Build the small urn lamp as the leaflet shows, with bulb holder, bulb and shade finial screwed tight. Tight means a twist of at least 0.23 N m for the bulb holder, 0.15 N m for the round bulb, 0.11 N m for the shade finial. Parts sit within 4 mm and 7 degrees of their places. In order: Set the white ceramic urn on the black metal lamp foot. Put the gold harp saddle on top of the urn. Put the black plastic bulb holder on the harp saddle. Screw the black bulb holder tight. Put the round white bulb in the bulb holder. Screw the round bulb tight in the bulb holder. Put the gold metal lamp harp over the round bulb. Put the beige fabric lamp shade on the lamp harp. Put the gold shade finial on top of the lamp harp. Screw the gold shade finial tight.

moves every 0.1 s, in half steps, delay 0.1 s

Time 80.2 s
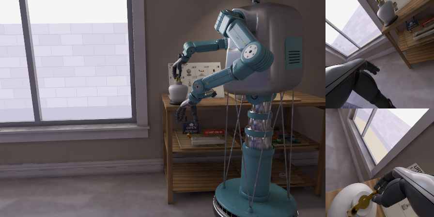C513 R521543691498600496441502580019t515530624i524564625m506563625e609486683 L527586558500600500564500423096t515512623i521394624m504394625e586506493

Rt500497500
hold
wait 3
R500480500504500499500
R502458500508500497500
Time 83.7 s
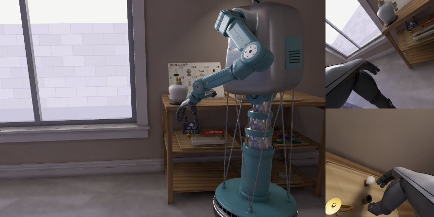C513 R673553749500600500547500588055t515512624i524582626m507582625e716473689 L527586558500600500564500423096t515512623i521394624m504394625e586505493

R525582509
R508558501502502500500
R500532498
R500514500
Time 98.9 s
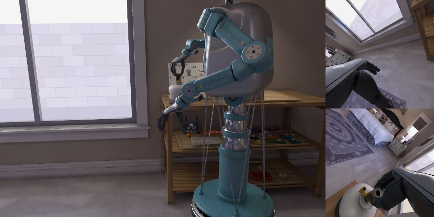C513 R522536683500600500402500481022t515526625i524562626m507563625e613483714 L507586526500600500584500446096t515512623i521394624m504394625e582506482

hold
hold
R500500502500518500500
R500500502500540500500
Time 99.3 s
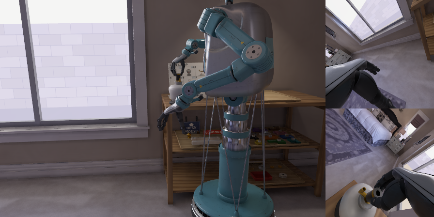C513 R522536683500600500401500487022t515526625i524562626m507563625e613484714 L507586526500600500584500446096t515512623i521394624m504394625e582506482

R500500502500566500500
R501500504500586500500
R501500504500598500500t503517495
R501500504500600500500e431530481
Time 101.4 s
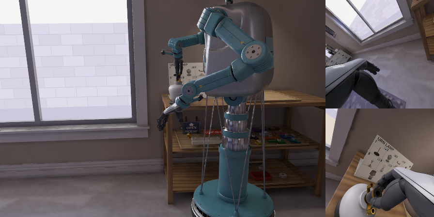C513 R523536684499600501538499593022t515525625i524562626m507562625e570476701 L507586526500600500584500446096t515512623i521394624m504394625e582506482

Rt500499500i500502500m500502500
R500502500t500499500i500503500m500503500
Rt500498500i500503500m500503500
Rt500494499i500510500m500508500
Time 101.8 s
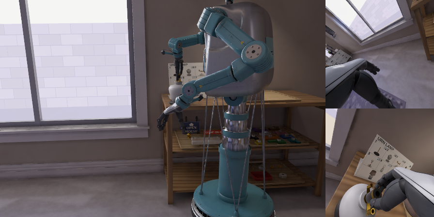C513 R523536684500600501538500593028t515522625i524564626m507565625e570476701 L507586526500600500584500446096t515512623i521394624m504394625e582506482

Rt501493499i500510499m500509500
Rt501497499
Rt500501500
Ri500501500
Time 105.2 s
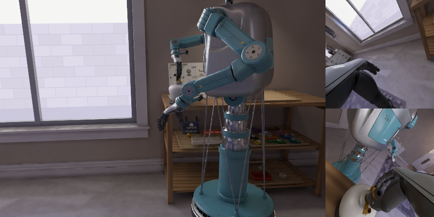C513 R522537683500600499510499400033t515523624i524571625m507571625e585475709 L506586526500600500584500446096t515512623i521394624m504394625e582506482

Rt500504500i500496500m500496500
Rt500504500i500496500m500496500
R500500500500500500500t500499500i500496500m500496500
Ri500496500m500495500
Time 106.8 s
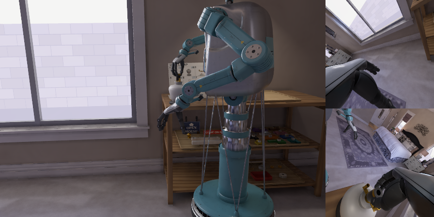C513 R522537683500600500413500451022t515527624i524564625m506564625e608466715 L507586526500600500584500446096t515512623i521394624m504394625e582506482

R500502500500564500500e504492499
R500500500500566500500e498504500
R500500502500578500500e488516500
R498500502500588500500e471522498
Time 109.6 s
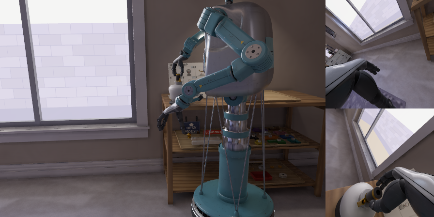C513 R522537683501600500423500564041t515519624i524575625m506575625e594460713 L507586526500600500584500446096t515512623i521394624m504394625e582506482

R500498500498400500500e570480513
R498500500498404500500e543474505
R498498500498422500500e516466498 Le498498500
R498498502498444502500e497464492
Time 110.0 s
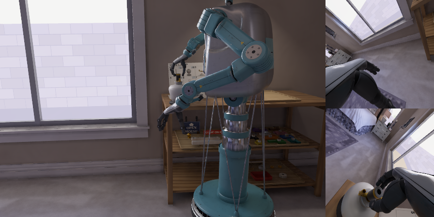C513 R523537683501600501400501499041t515519624i524575625m506575625e604455714 L507586526500600500584500446096t515512623i521394624m504394625e582505482

R498500502498456500500e482460488
R498500502500458500500e481472490
R496500502500458500500e496504501
R498498500500454500500e512546513
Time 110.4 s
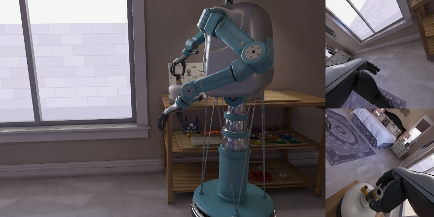C513 R522537683500600500406500466041t515519624i524575625m506575625e601450713 L506586526500600500584500446096t515512623i521394624m504394625e582505482

R500502500500448500500e516572514
R500500500500444500500e509572511
R500498500500436500500
R502504500500420500500
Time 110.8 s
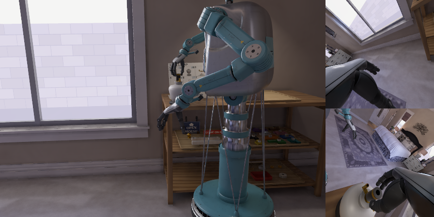C513 R522537683501600500425501434041t515519624i524575625m506575625e602464715 L507586526500600500584500446096t515512623i521394624m504394625e582506482

R498498500500404502500
R500500498498398500500e423522480
R500500498500406500500t500504500i500496500m500496500e420512474
R500502498500428500500t500505500e436506476
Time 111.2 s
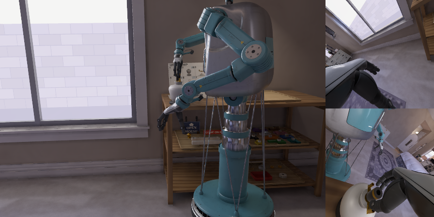C513 R522537683500600499483499401041t515519624i524575625m506574625e588469711 L507586526500600500584500446096t515512623i521394624m504394625e582505482

R502502500502452500500i500496500m500496500
R502502500502476500500t500504500i500496500m500496500
Rt500503500i500496500m500496500
Rt500503500i500496500m500496500
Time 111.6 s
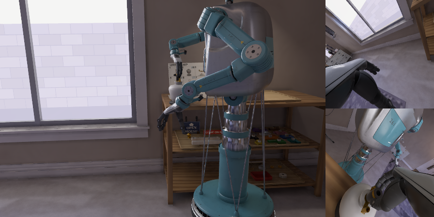C513 R522537682500600500513500401030t515524624i524569625m506569625e583470709 L507586526500600500584500446096t515512623i521394624m504394625e582505482

Rt500498500i500496500m500496500
Rt500498500i500496500m500496500
Ri500496500m500495500
R500500502500502500500i500496500m500501500
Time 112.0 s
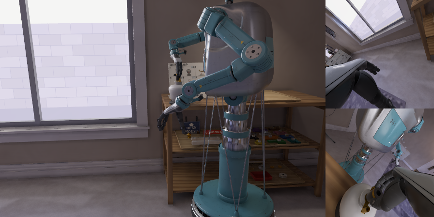C513 R522537682500600500513500401027t515523624i524564625m506565625e583470709 L507586526500600500584500446096t515512623i521394624m504394625e582505482

R498500502500516500500i500495500
R498500502500534500500t500503500i500499500m500498500
R500500502500560500500t501509499i499497499m500494499
R499500504500586500500t501514497i498494498m500492498e572484525
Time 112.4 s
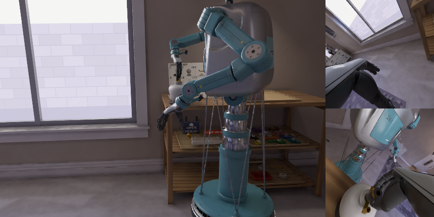C513 R522537682500600500496500400025t515524624i525563626m506565626e589470711 L507586526500600500584500446096t515512623i521394624m504394625e582505482

R498500502500600500500t501515496i498492497m500491496e577474522
R498500502500602500500e573468517
R498500502500588502500e552466509
R498500502500572502500t501512497
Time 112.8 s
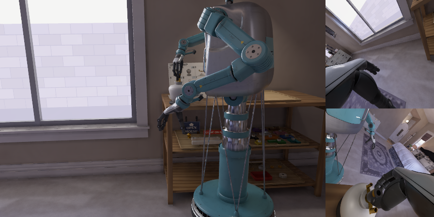C513 R522537683501600500433501426021t515527624i524563625m506564625e602464715 L507586526500600500584500446096t515512623i521394624m504394625e582506481

R499500504500562500500
R501500504500558500500e512476498
R500500502500558500500e516504502
R500502502500558502500e523530505
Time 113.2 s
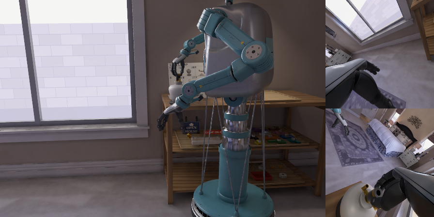C513 R522537683501600500408501462022t516527624i524563625m506563625e605460715 L507586526500600500584500446096t515512623i521394624m504394625e582506481

R500502502500560502500e521548505
R501502504500574500500e506552503
R501502504500590500500
R501500506502600500500
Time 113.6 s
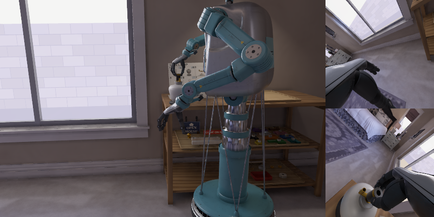C513 R522537683501600500400501510021t515527624i524563625m506563625e606469715 L507586526500600500584500446096t515512623i521394624m504394625e582506481

R501502506502604500500
R501502504502604502500e417518480
R502500504502602502500t499514496i499493498m500494498e410508473
R502502504502602500500e409508467
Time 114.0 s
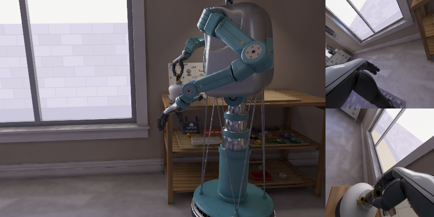C513 R522537683500600500433500574021t516526624i524562625m506562625e590473712 L507586526500600500584500446096t515512623i521394624m504394625e582505482

R504502503500602498500e415514465
R504502503500602498500e420496460
R504502503502600498500t500512497i499495499m499495498e422466458
R502500502502584500500t500505499i499498499m500498499e437454462
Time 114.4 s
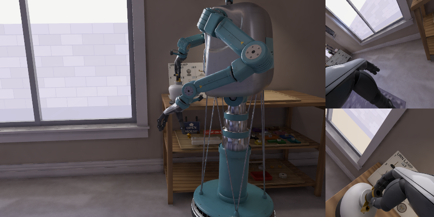C513 R522537684500600499500501600021t515525624i525562625m507562625e573471704 L506586526500600500584500446096t515512623i521394624m504394625e582505482

R502500502502562500500t501500500i500501500m500501500e458462471
R502500502500534500500t500499500i500502500e478476483
Rt501499500i500502500m500502500
R500500500500502500500t501499500i500503500m500503500
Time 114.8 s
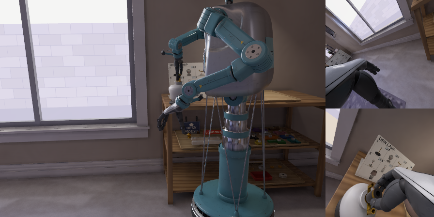C513 R523537684500600500538500593025t514523624i525563625m506563625e568466700 L507586526500600500584500446096t515512623i521394624m504394625e582505482

Rt501497500i500505500m500506500
R500500500500486500500t501493500i500510500m500510500e502486500
R500500500500466500500e509480507
R498500500500438500500t500497500e524478517
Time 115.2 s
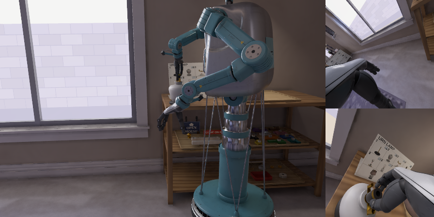C513 R523537684500600500532500595038t515518624i525571625m506571625e568463700 L506586526500600500584500446096t515512623i521394624m504394625e582505482

R498502500500414498500t500502500i499502500e542480527
R498498500500402500500e561484536
R500500498500398500500e572488541
R500500498498398500500e582488540
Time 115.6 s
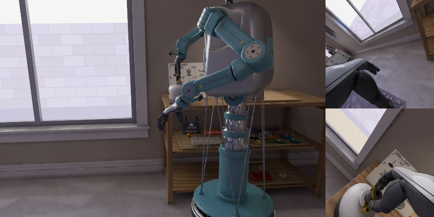C513 R522537684500600501471500596041t516518624i524574625m506574625e579460707 L507586526500600500584500446096t515512623i521394624m504394625e582506481

R498498500498398500500e589486535
R500496500498400500500
R502498498498400500500e592506526
R502502498498400500500
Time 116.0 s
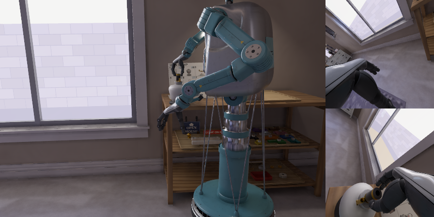C513 R522537683501600500414501551040t516519624i524574625m506574625e598459713 L507586526500600500584500446096t515512623i521394624m504394625e582505482

R500502500498402500500
R498498502498418502500
R498496502498440502500e499460494 Le500500500
R498498502498452500500e482456488
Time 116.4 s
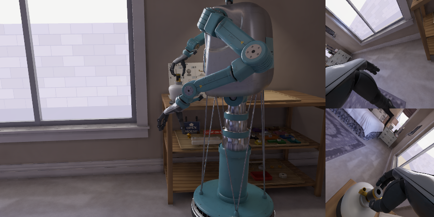C513 R522537683500600500401500489040t516519624i524574625m506574625e604454714 L507586526500600500584500446096t515512623i521394624m504394625e582505481

R498500502500456500500e485472492
R498500502500456500500e498510502
R498500500500452500500e511550511
R500502500500446500500e512570513
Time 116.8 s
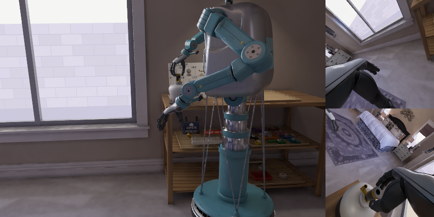C513 R522537683500600500409501458040t516519624i524574625m506574625e603455714 L506586526500600500584500446096t515512623i521394624m504394625e582505482

R502502500500442500500e503568508
R502498500500432500500
R502500498500416500500
R500502498500402500500
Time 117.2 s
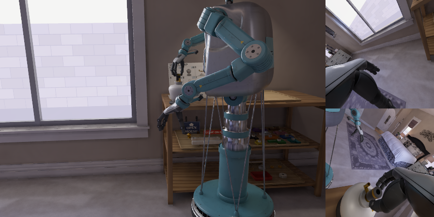C513 R523537683501600501437501422040t516519624i524574625m506574625e600467714 L507586526500600500584500446096t515512623i521394624m504394625e582505482

R498500498500398500500e419520478
R500500498500410500500t499505500i500496500m500496500e422510476
R500498500500432500500e439506478
R500500502500458500500m500496500e462504485
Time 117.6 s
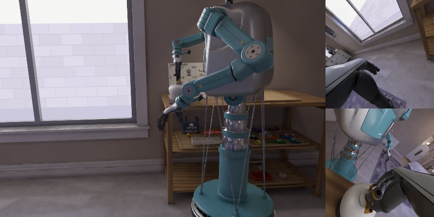C513 R522537683500600500499500400036t515521624i524572625m506572625e585470710 L506586526500600500584500446096t515512623i521394624m504394625e582505482

R500502502502482500500t500504500i500497500m500496500
R500502500t500504500i500497500m500496500
Ri500497500m500496500
R500500500500500498500t500501500i500497500m500496500
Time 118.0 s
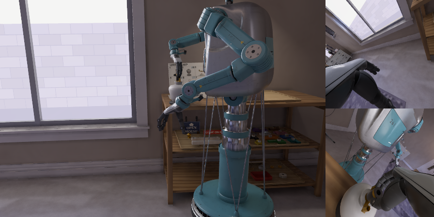C513 R522537683500600500512500401027t515526624i524568625m506567625e583470709 L507586526500600500584500446096t515512623i521394624m504394625e582505482

Rt500499500i500497500m500496500
R500500500500500500500i500497500m500501500
R500500500500502500500i500499500
R500500502500518500500t501507499m500497499
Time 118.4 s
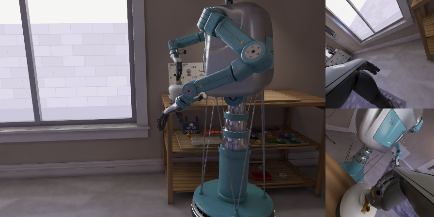C513 R522537683500600500512500401026t515524624i524566625m506566625e583470709 L507586526500600500584500446096t515512623i521394624m504394625e582505482

R500502502500540500500t501513497i499497499m500494498
R500502502502568500500t501509498m500495499
R500500500502588502500t501509498i500496499m500495498e576482525
R500500500500598502500t501510498i500495499m499494498e579474522
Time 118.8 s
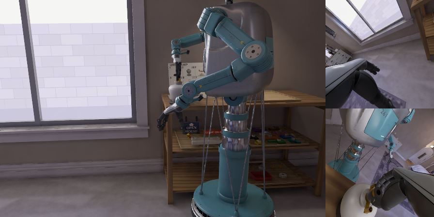C513 R522537683501600501477501403024t515527624i523566625m507566625e594469713 L507586526500600500584500446096t515512623i521394624m504394625e582505481

R500500500498600502500t501512497m499493498e569468515
R500500500498586500500t501513497i499494499m499492498
R500500500500570500500t502514496i499494498
R500502502500562500500t502515496i499493498m500491497
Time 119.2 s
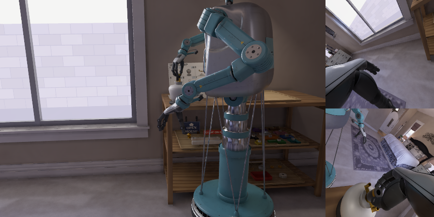C513 R522537683501600500422501437023t515527624i524565625m506565625e604462715 L507586526500600500584500446096t515512623i521394624m504394625e582505481

R500502500500560500500e514486500
R500502498500558500500e519516504
R500502498500560500500e519540506
R500502500500566500500e515554504
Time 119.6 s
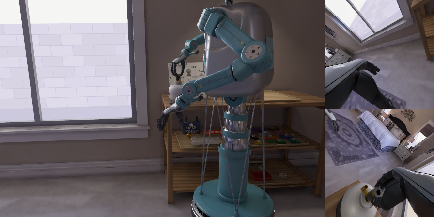C513 R522537683501600501403501475022t515528624i524564625m506565625e608464715 L507586526500600500584500446096t515512623i521394624m504394625e582506481

R500502500500582500500e496550501
R500502502500596502500e469536496
R498502500500602502500e440528492
R498502500500604500500e421524484
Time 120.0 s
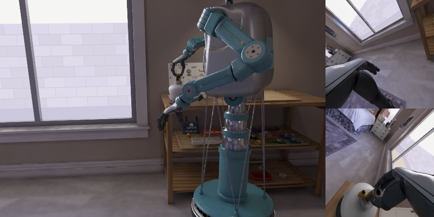C513 R522537683500600500406500534022t515528624i524564625m506565625e602472715 L507586526500600500584500446096t515512623i521394624m504394625e582506481

R498502500502604500500e408522476
R500502502502602500500e403514468
R500502502502602500500e407514464
R500502502500604498500e410502459
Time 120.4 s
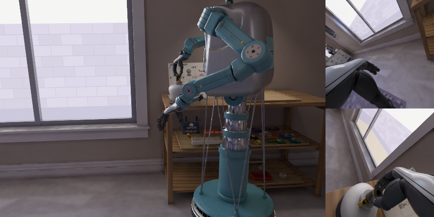C513 R522537683499600500453500589022t515527624i524564625m506565625e584475709 L507586526500600500584500446096t515512623i521394624m504394625e582505482

R500502500500604498500e412474455
R500502500502596498500t501510498i499497499m500495498e422454456
R500502502502576498500t500502500i500499500m500499500e445466465
R500500500500552498500t500499500i500501500m500501500e469490478
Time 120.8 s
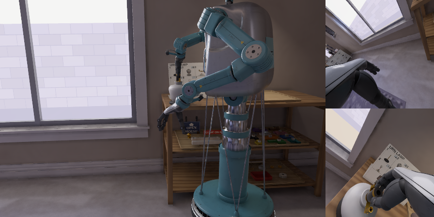C513 R522537683499600501522500598023t514527624i524564625m506565625e569469701 L507586526500600500584500446096t515512623i521394624m504394625e582505482

R500502500500526498500t501499500i500502500m500501500
Rt501499500i500503500m500502500
Rt501498500i500503500m500502500
R502500500500494498500t501494500i500507501m500508500
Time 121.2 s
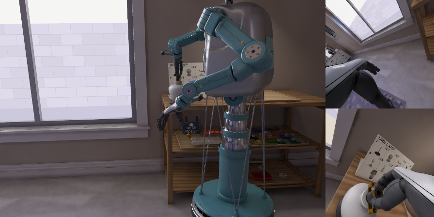C513 R522537683499600501538499593027t514525624i524566625m506567625e568469700 L507586526500600500584500446096t515512623i521394624m504394625e582505482

R500500500500478498500t501494500i500507501
R500500500500456500500i500506500
R500500500500428500500i500503500
R500500500500408500500e550472532
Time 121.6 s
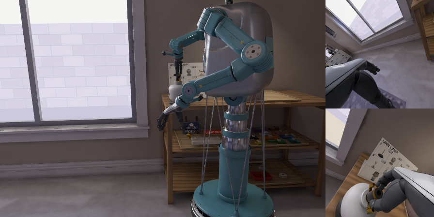C513 R522537683500600501516499599040t515519624i524574625m506574625e572467703 L507586526500600500584500446096t515512623i521394624m504394625e582505481

R500498500500400500500e563470536
R502498500498400500500e576474539
R502500500498400500500e585482537
R500500502500398500500e591486533
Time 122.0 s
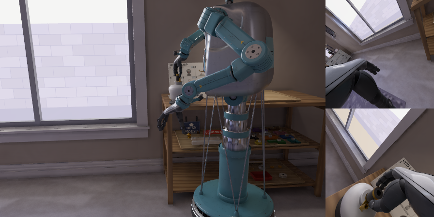C513 R522537683500600500447500585041t515519624i524575625m506575625e586462710 L507586526500600500584500446096t515512623i521394624m504394625e582505481

R500500500500398500500e590488527
R500500500498400500500e579486518
R498500500498402498500e560478510
R500500502498408498500e533466502
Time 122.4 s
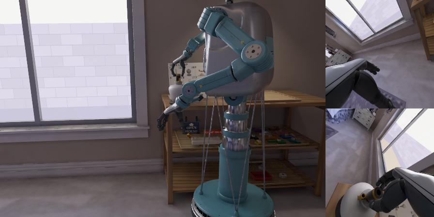C513 R522538683501600501404500527041t515519624i524575625m506575625e602458714 L507586526500600500584500446096t515512623i521394624m504394625e582505481

R498498502498428502500
R498498502498448502500
R498500500500458500500
R498500502500460500500e478470489
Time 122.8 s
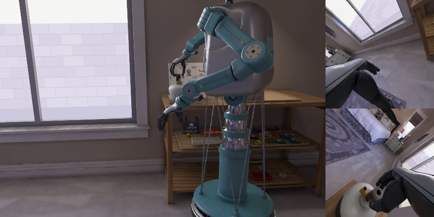C513 R522537683500600500402500478041t515519624i524575625m506575625e601451713 L507586526500600500584500446096t515512623i521394624m504394625e582505482

R498500502500460500500e496506501
R498500502500454500500e516552514 Le500500500
R502500500500448500500e518574516
R504500499500444500500e509572511
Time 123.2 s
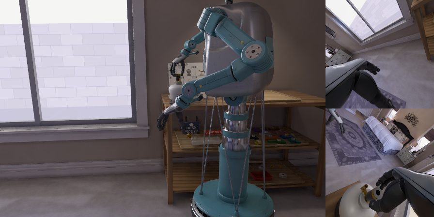C513 R522537683500600501414500449041t515519624i524575625m506575625e603458714 L507586526500600500584500446096t515512623i521394624m504394625e582505481

R502498500500436500500
R500500498500418500500
R500502498500404500500
R500502498500398500500e421522478
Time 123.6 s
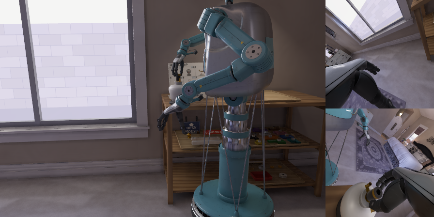C513 R522537683500600500451500413041t515519624i524575625m506575625e596468714 L507586526500600500584500446096t515512623i521394624m504394625e582505481

R500500498500408500500t500506500i500495500m500495500e420510474
R500500498500428500500
R500502500502454498500t500506500i500495500m500495500
Rt500505500i500495500m500495500
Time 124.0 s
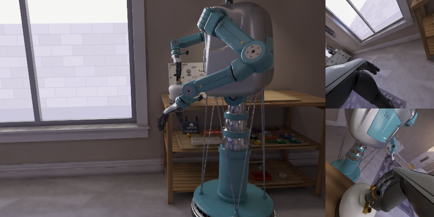C513 R522537682500600499508499400032t515524624i524570625m506570625e583470709 L506586526500600500584500446096t515512623i521394624m504394625e582505482

R500500500502494500500t500504500i500495500m500495500
Rt500499500i500494500m500495500
Ri500494500m500495500
Rt500502500i500499500m500499500
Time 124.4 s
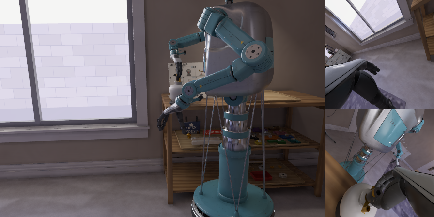C513 R522537682500600500514500401025t515525625i524565626m506565626e582470709 L507586526500600500584500446096t515512623i521394624m504394625e582505482

Rt500510498i499498499m500498499
R500500502500504500500t501516496i499496498m500496497
R500500500500518500500t501518495i499493498m500493497
R500500500500536500500i499492498
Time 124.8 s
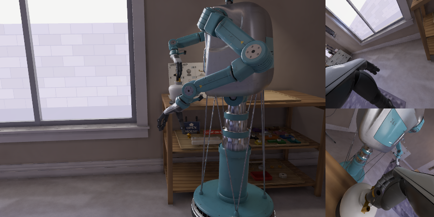C513 R522537683500600500511500401022t515527624i524564625m507565625e584470709 L507586526500600500584500446096t515512623i521394624m504394625e582505482

R500500500500564500500e553490521
R498500500500588500500t502516496e572482525
R498500500500600502500e577476522
R498500500500600502500e569470515
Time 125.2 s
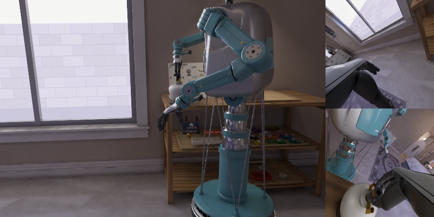C513 R522538683501600501461501408022t515527624i524564625m507564625e597467714 L507586526500600500584500446096t515512623i521394624m504394625e582505481

R498500500498586502500e549468508
R498500500498568500500e529466502
R498500500498558500500
R498500500500556500500e510474499
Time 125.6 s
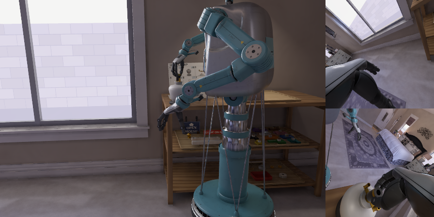C513 R522538683500600501417501444022t515528624i524564625m507564625e604460715 L507586526500600500584500446096t515512623i521394624m504394625e582505481

R498502500500556500500e514502502
R498502500500556500500e519530506
R498502500500558500500t503516496e517548506
R498502502500572500500e506554503
